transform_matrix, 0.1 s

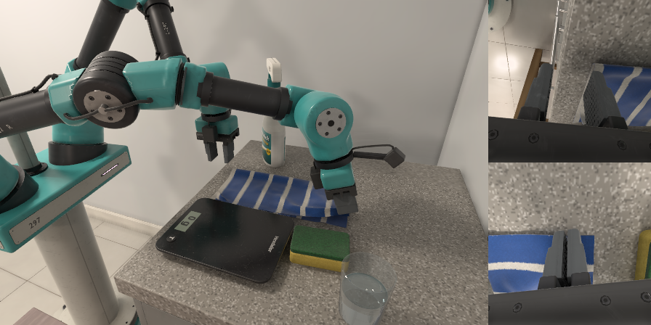R 901 -63 35, 32 2 -95, 7 -100 0, 2. L 587 64 48, 5 0 -100, 99 -10 5, 37. Camera 863 -576 390, -28 84 -47, 95 30 -4
right matrix: 0.944 0.074 0.321 0.901 0.070 -0.997 0.024 -0.063 0.322 0.000 -0.947 0.035; gripper: 0.002
left matrix: 0.095 0.994 0.047 0.587 0.995 -0.095 -0.003 0.064 0.001 0.047 -0.999 0.048; gripper: 0.037

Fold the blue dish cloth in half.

right matrix: 0.944 0.074 0.321 0.901 0.070 -0.997 0.023 -0.069 0.322 0.001 -0.947 0.042; gripper: 0.000
left matrix: 0.097 0.994 0.047 0.587 0.995 -0.097 -0.003 0.064 0.001 0.047 -0.999 0.048
